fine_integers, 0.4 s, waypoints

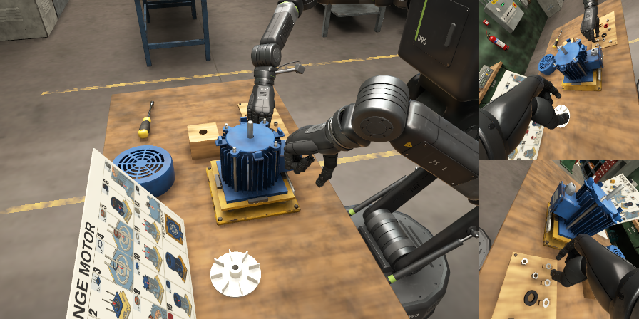R 466 -119 66, 0 0 -100, 35 94 0, 13, tips 15 27 124, 15 66 125, 6 44 74, -9 40 66, -21 39 59. L 495 282 243, 0 0 -100, -57 82 0, 22, tips 15 -21 124, 15 -72 125, 6 -44 74, -10 -40 66, -21 -39 59. Base. Camera 720 756 702, -15 -76 -64, -98 20 -1
46601,-11922,6598,-5588,-30902,-9,1291,1513,2726,12409,1537,6637,12545,647,4396,7424,-949,4005,6600,-2135,3903,5945,49456,28223,24305,-9367,29956,-18,2207,1507,-2110,12446,1536,-7247,12520,637,-4386,7435,-966,-4011,6624,-2141,-3892,5941,0,0,0

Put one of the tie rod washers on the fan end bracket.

46582,-11831,6292,-5601,-30922,-1,1281,1521,2775,12359,1525,6674,12546,560,4394,7399,-946,3998,6598,-2124,3902,5974,49432,28235,24339,-9366,29954,-23,2194,1511,-2119,12447,1533,-7302,12523,634,-4395,7454,-972,-4044,6582,-2094,-3881,5945,-1,-1,-1
